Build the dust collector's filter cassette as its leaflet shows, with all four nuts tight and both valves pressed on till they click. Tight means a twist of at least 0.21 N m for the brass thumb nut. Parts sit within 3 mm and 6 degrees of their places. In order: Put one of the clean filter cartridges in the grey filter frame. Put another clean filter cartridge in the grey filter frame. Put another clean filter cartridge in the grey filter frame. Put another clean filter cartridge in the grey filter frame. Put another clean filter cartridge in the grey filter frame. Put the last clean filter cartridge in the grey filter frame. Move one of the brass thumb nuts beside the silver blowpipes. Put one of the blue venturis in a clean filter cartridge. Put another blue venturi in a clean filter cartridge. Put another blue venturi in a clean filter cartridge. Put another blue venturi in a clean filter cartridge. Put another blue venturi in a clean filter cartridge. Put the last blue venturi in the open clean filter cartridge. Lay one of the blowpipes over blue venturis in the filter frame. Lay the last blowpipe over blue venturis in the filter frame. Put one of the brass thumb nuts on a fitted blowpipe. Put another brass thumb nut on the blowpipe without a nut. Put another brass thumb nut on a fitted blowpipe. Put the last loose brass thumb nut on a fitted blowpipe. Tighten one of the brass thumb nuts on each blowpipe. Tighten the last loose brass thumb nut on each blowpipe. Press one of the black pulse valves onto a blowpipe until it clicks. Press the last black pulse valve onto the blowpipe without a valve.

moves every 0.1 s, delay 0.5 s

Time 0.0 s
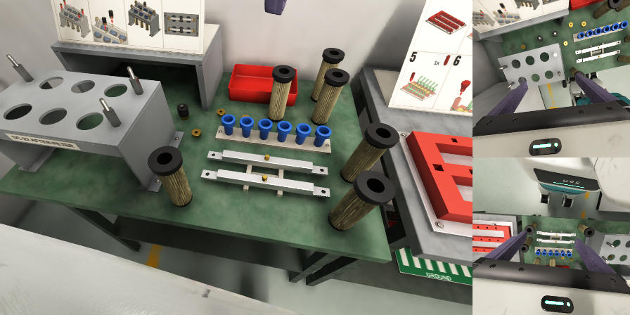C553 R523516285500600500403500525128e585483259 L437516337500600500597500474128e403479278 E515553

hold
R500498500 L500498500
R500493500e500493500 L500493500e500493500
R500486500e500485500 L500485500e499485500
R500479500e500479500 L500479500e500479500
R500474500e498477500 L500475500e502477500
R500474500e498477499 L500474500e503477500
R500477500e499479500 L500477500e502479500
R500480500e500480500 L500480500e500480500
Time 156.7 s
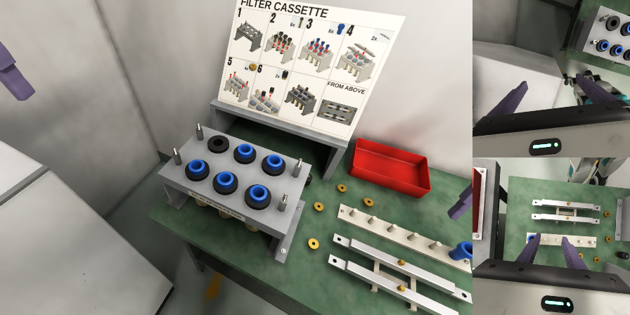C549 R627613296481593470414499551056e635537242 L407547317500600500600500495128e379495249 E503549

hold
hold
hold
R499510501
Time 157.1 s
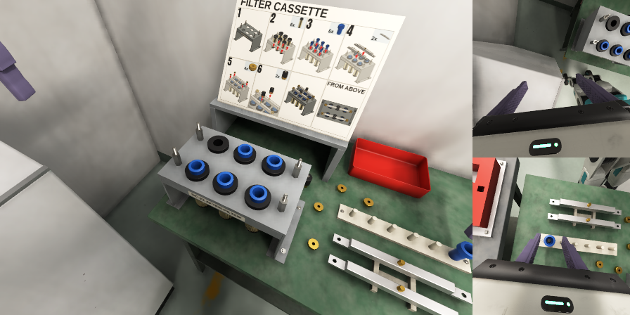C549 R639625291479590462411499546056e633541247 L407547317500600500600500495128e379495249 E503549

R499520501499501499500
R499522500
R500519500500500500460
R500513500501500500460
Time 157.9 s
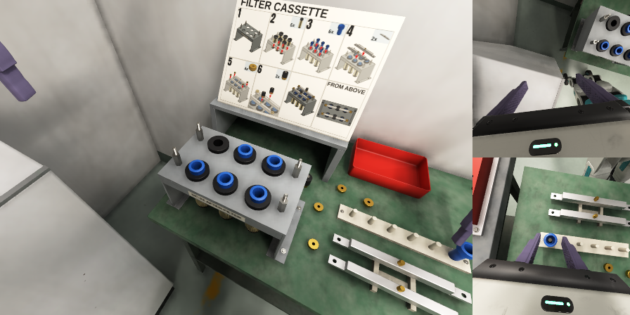C549 R639634291480590461411501546056e632544251 L407547317500600500600500495128e379495249 E503549

hold
R500500500
hold
hold
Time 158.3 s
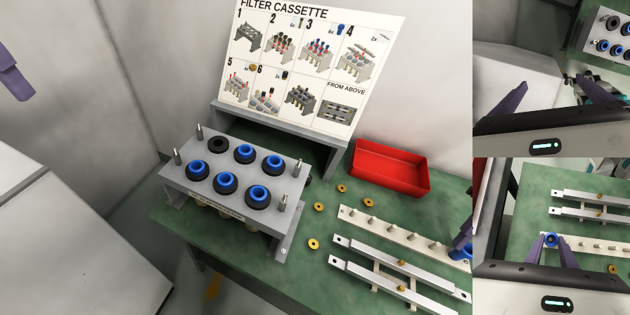C549 R639637291480590461411500546035e631545252 L407547317500600500600500495128e379495249 E503549

R500486500
R499471500
R497461502
R492459504500501500500
R480459507499503500500
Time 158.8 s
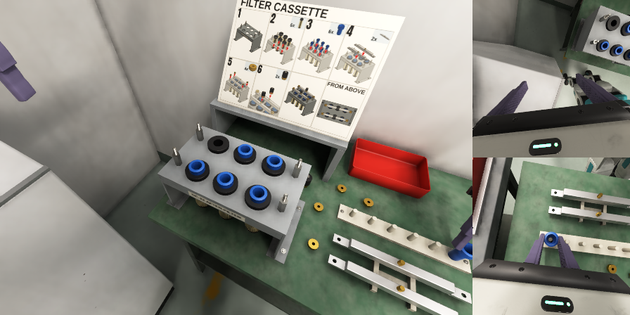C549 R639637291480590461411500546035e631545252 L407547317500600500600500495128e379495249 E503549

R468460511499505500500
R460465516499506501500
R455470517499507501500e497490510
R453475518499507501500e495490512
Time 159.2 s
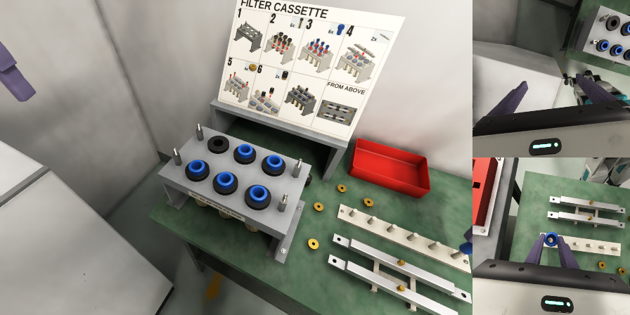C549 R638624292480590462411500546035e633542248 L407547317500600500600500495128e379495250 E503549

R452477519500507501500e494491514
R451479519500507501500
R450481520500508501500
R449483520500508501500
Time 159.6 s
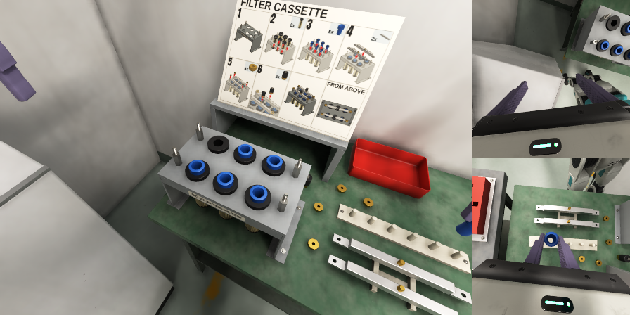C549 R624608297478590463415501553035e633537247 L407547317500600500600500495128e379495250 E503549

R449483520500508501500
R450484520500508500500
R450485520500507500500e484490523
R449485520501507501500
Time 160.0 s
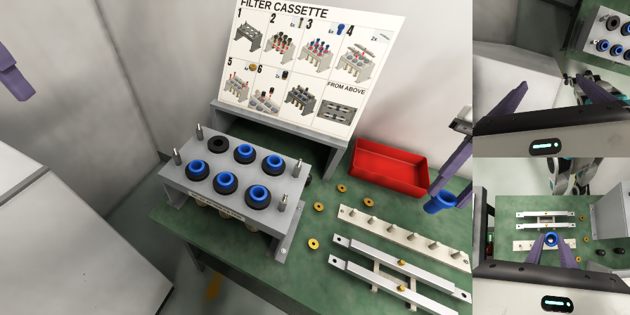C549 R602598305474590465421501562035e631533253 L407547317500600500600500495128e379495249 E503549

R449486520501508501500
R449487520500508501500
R449488521500508501500
R448489521500508500500e473491524
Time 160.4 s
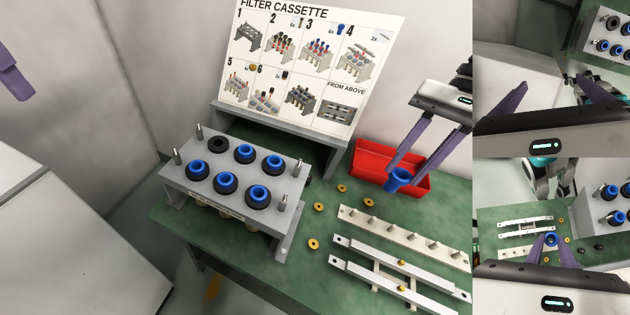C549 R580591314470590468429501571035e625531263 L407547317500600500600500495128e379495249 E503549

R448488521501508500500e471489523
R449488521501508501500e469490522
R449489520501508501500
R449490521501508500500
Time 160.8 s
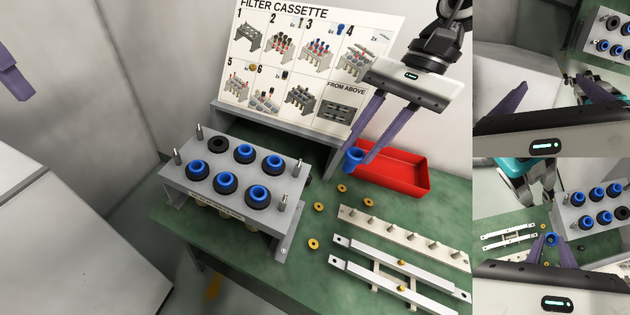C549 R558585323466590472438501578035e617527274 L407547317500600500600500495128e379495250 E503549

R448490521500508500500
R448492521500508501500
R448494521501508501500
R448496521501508500500
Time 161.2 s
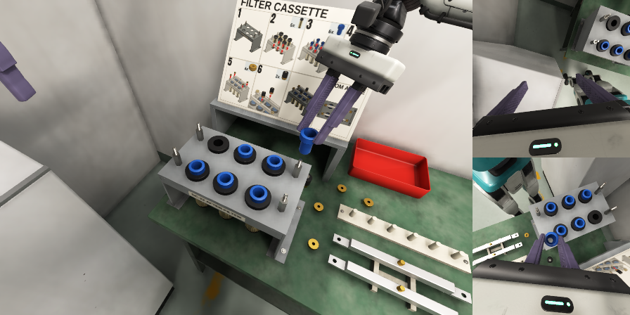C549 R535580332463590476447501585035e603523284 L407547317500600500600500495128e379495250 E503549

R449500521501508500500
R454509519501507500500
R462517516501506501500
R478520510
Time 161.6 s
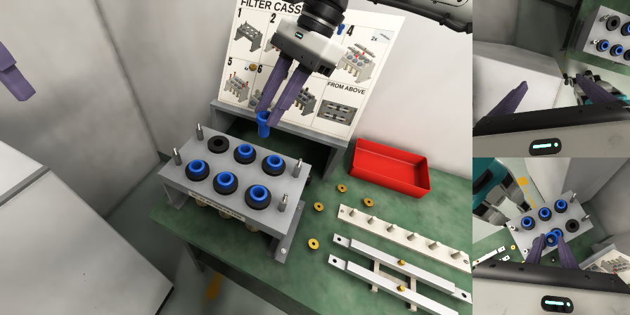C549 R512576341461590480458501591035e586521293 L407547317500600500600500495128e379495249 E503549

R493519505
R500516502
R501514500
R500508500
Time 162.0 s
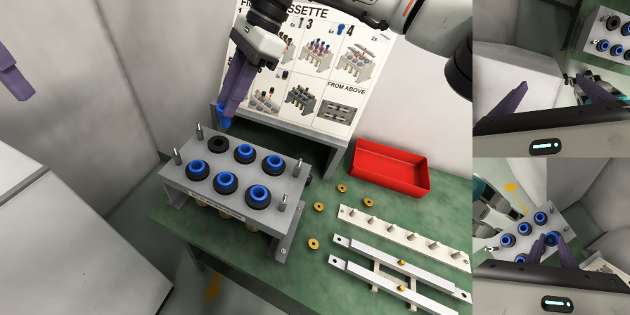C549 R491578349459590485468502595035e564523298 L407547317500600500600500495128e379495249 E503549

hold
hold
hold
hold
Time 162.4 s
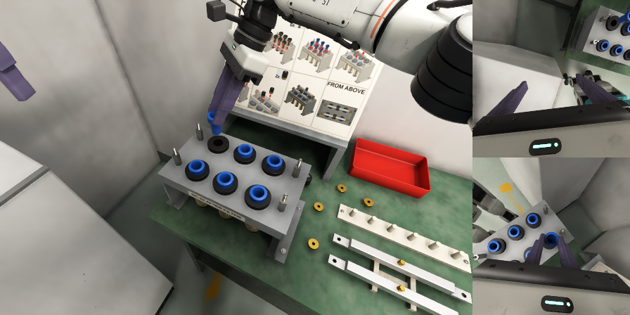C549 R487585351458590486470500595035e558527299 L407547317500600500600500495128e379495249 E503549

R501512500
R502524500
R502527500
R501523500e501507501
R500524499
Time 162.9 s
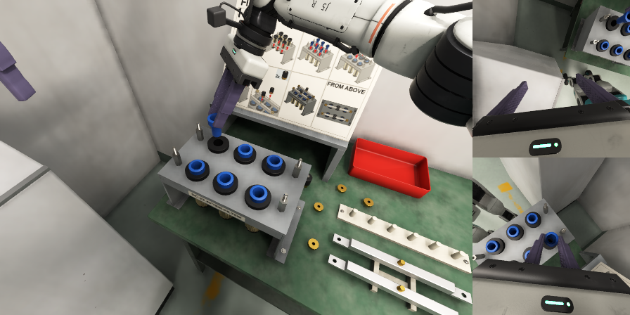C549 R487587351458590486469500595035e558528299 L407547317500600500600500495128e379495249 E503549

R500524500500500499515
R500517500
R500508500
hold
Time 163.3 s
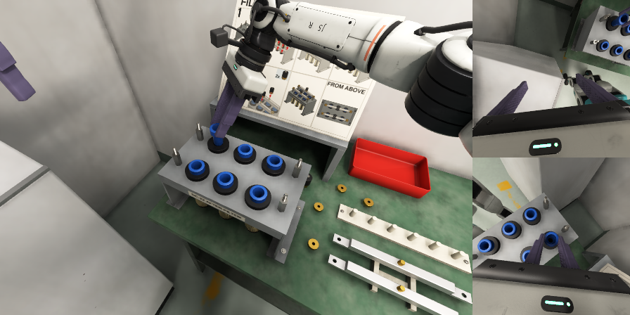C549 R488596351458590486469501595035e559532299 L407547317500600500600500495128e379495249 E503549

hold
hold
hold
hold
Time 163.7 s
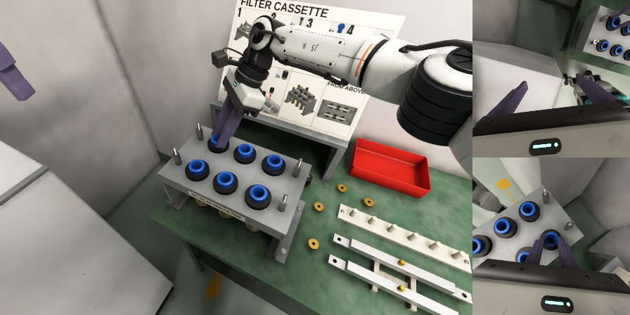C549 R487604351458590486469501595044e559536299 L407547317500600500600500495128e379495249 E503549

R501487500501501500500
R505472500501502499500
R518466497501504497500
R534472493501506495495
R546481490502508494500
R552490487501508493500
R554496484501508493505
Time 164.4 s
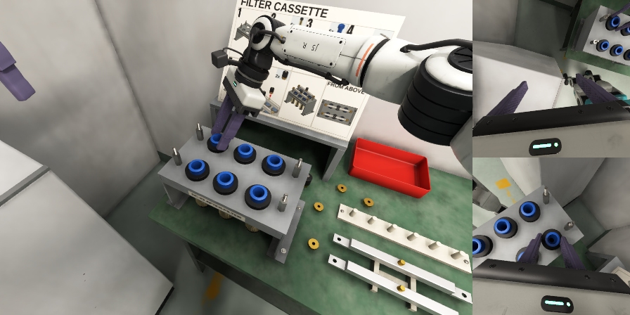C549 R488602351459590487470500595050e560535299 L407547317500600500600500495128e379495249 E503549

R554499482500508493500
R554501480500508493500e541486478
R554503478499508492500e537487476
R553504476499509492500e535490475
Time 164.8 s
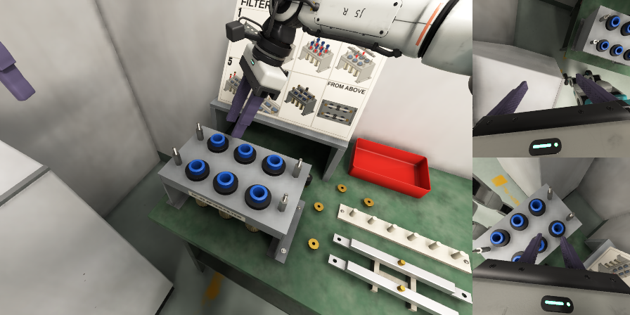C549 R501590348464593493479499598050e575524297 L407547317500600500600500495128e379495249 E503549

R552506475499509492500e534494473
R550506474499508492500e532496472
R549507472499508492500e530498471
R548508470499509492500e529500469
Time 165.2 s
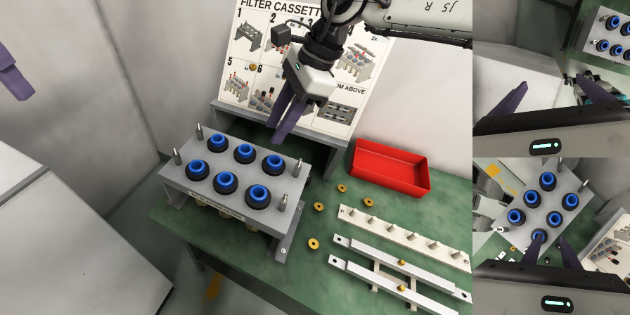C549 R524589341473596499491499600045e595518288 L407547317500600500600500495128e379495249 E503549

R547510468498509493500e527503468
R546512467498508493500
R544513466498508492500
R542516464497509492500
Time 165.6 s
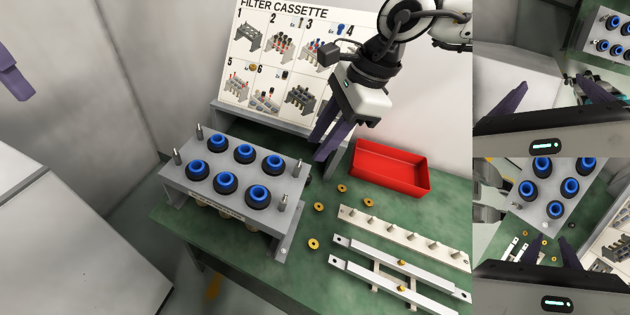C549 R547592330483599502504499600045e611515276 L407547317500600500600500495128e379495249 E503549

R540519464497509493500
R538523464497508493500e518523468
R536526464497508492500e516529469
R532532466497508492500
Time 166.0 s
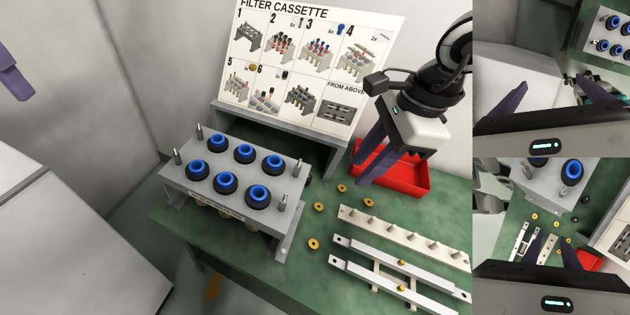C549 R567596316494600502517499598045e623517261 L407547317500600500600500495128e379495249 E503549

R528538470497508493500
R520543477497508494500
R513544484497508494500e501513504
R507536491498505495500e499512510
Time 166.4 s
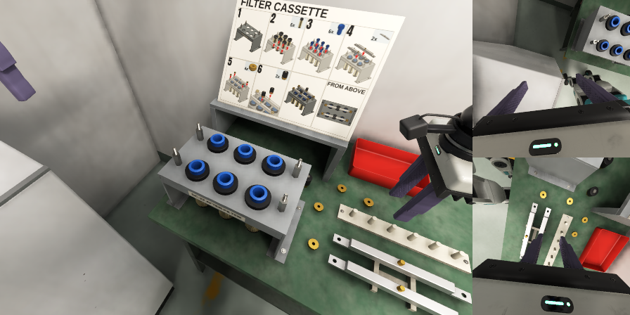C549 R585604300504600499530500595045e632525246 L407547317500600500600500495128e379495249 E503549

R503525497499502498500e499508508
R500513500e499504504
hold
hold
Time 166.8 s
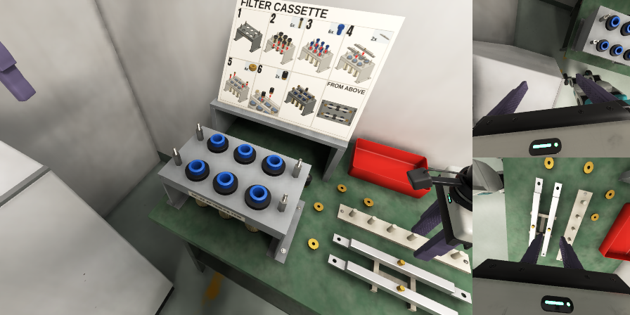C549 R597620287514599494542500591045e636534238 L407547317500600500600500495128e379495250 E503549

hold
R500512500
R500524500
R500528500
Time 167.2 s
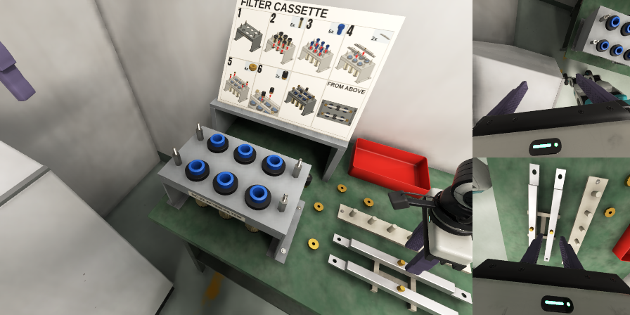C549 R599632285518598491546500589045e635538241 L407547317500600500600500495128e379495249 E503549

R500525500500501500460
R500517500500500500460
R500508500500500500460
R500503500
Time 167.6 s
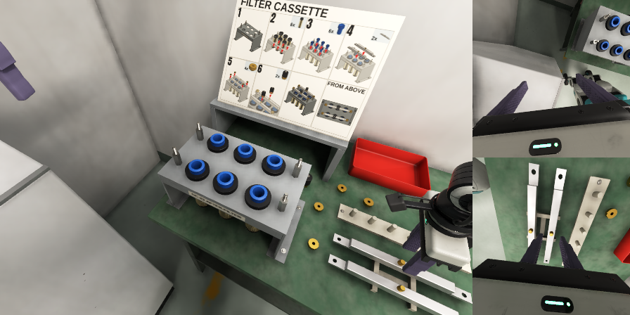C549 R599636285518598491546500589045e635538242 L407547317500600500600500495128e379495250 E503549

hold
R500500500500500500472
hold
hold
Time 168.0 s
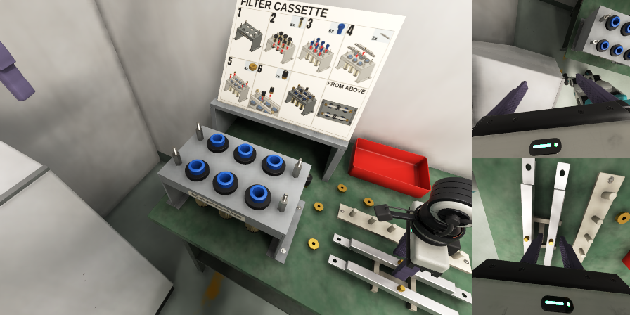C549 R599645285518598490546500589045e634540246 L407547317500600500600500495128e379495249 E503549

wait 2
R500486500
R500472500
R498460502
R497453504
R494449507
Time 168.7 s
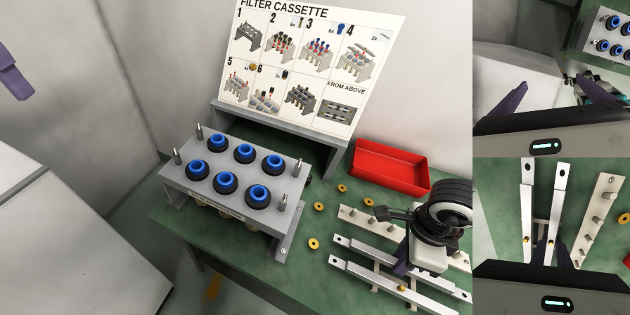C549 R599645285518598491546500589022e634541247 L407547317500600500600500495128e379495249 E503549

R490450511e498486506
R485452515e495483516
R481454519e493482522
R478458522e488481529
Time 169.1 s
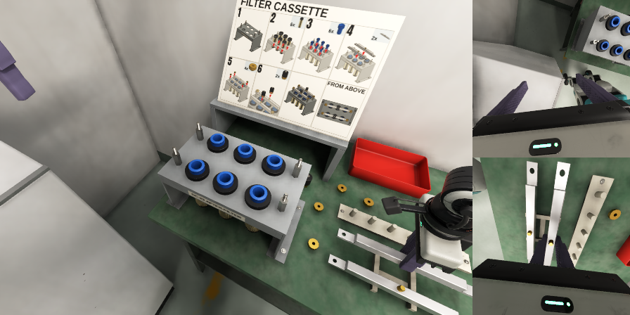C549 R598635285517598491546500589022e635539242 L407547317500600500600500495128e379495250 E503549

R474462525e484478533
R469466526e480480536
R466469527501500500500e476480536
R463474527
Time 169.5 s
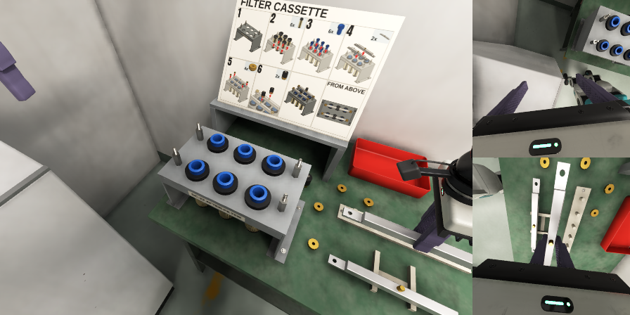C549 R594613290517598491546500589022e634533243 L407547317500600500600500495128e379495250 E503549

R460477526
R457480525
R455483523
R453487520
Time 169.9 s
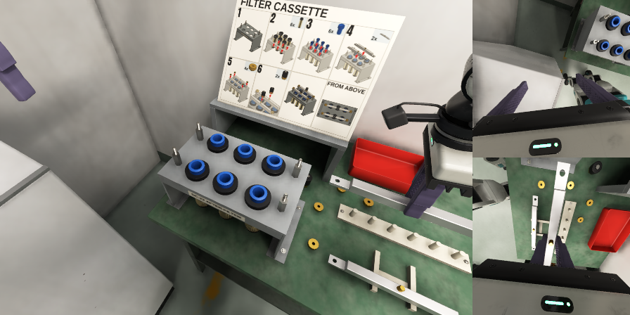C549 R583596300518598490546500589022e627524257 L407547317500600500600500495128e379495249 E503549

R452489518
R450490515e458490524
R449491512e456491521
R449492509e456494518
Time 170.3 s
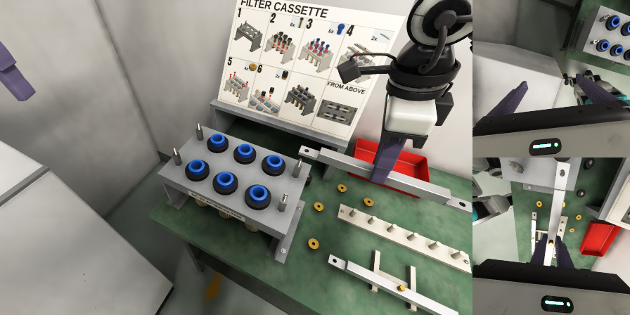C549 R566585312518598491546500589022e614517273 L407547317500600500600500495128e379495249 E503549

R448494506e455496515
R447495503
R447496500
R448499497
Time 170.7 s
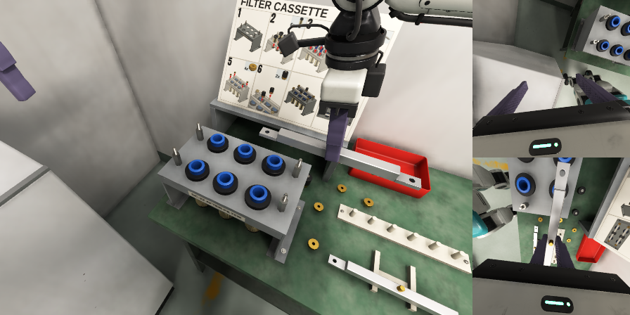C549 R544580319518598491546500589022e596513286 L407547317500600500600500495128e379495249 E503549

R449503495
R455510494
R464516494
R480518497
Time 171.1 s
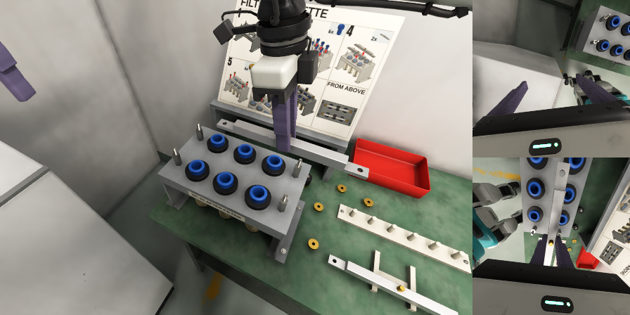C549 R522577322518598491546500589022e575511293 L407547317500600500600500495128e379495249 E503549

R493516499
R499514500
R500512500
R501507500
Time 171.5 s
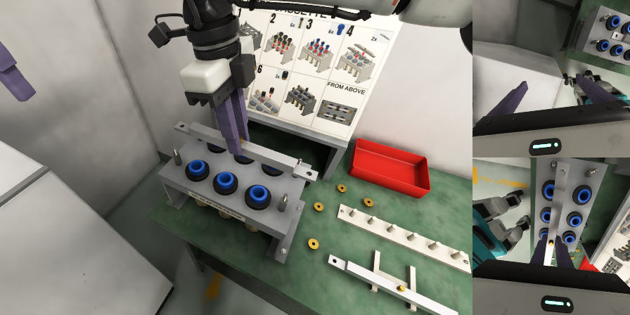C549 R500579320518598491546500589022e556513295 L407547317500600500600500495128e379495249 E503549

hold
hold
hold
hold
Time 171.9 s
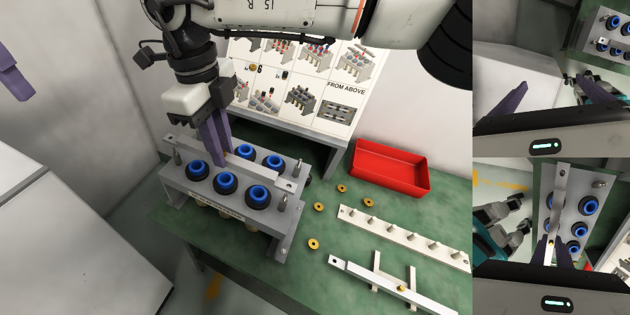C549 R494586319518598491546500589022e551516296 L407547317500600500600500495128e379495249 E503549

hold
R500502500
R500504499
R499506499
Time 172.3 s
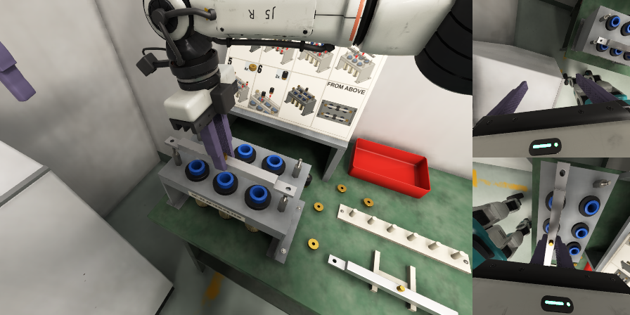C549 R494588319518598491546500589022e552517296 L407547317500600500600500495128e379495249 E503549

R499505500
R500505500
R500505500
R500505500
R500505500
R500506500
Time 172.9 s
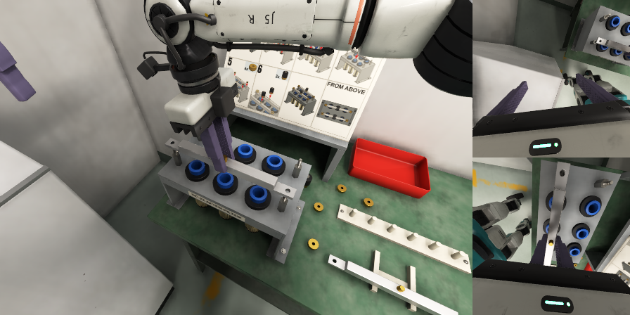C549 R494590319518598491546499589022e551518296 L407547317500600500600500495128e379495249 E503549

R500506500
R500505500
R500505500
R500505500
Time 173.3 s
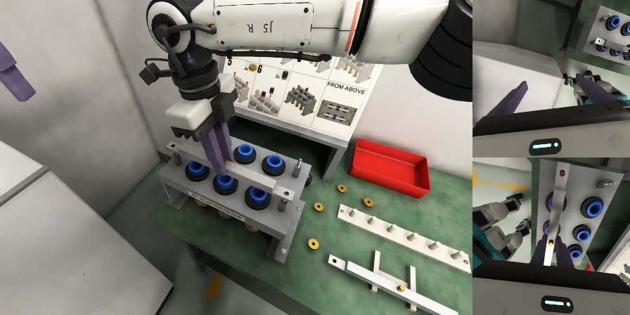C549 R494592319518598491546500589022e551519297 L407547317500600500600500495128e379495249 E503549

R500505500
R500504500
hold
hold
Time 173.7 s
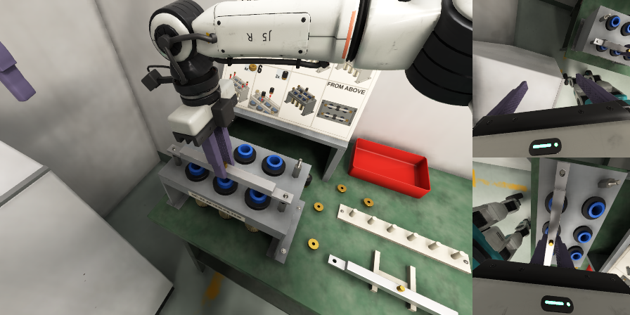C549 R494595319518598491546500589022e551521297 L407547317500600500600500495128e379495249 E503549

R500500500500500500515
R500500500500500500513
hold
hold
